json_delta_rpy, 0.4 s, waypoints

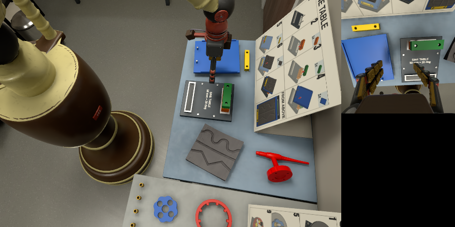R 609 280 89, 0 -1 -100, 18 -98 1, 92. Camera 719 -203 793, -26 34 -91, 93 35 -13

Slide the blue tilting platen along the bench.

{"arm": {"position": {"x": -77.3, "y": 79.4, "z": -8.3}, "rotation": {"roll": 0.3, "pitch": 0.4, "yaw": -0.3}}}
